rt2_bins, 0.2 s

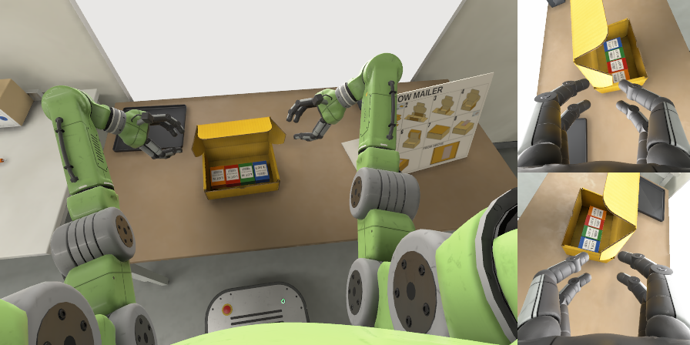R 567 -189 947, 8 66 -75, 94 20 27, 41, tips 18 -29 147, 18 28 146, -18 28 147, -18 -28 147. L 562 171 949, 11 -66 -74, -95 15 -27, 41, tips 18 29 146, 18 -29 147, -18 -28 147, -18 28 147. Base. Camera 98 -9 1531, 49 -7 -87, -13 -99 0

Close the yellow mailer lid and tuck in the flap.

0 148 132 127 124 118 140 172 128 128 128 128 128 128 128 128 128 128 128 128 148 124 124 135 119 114 171 128 128 128 128 128 128 128 128 128 128 128 128 128 128 128
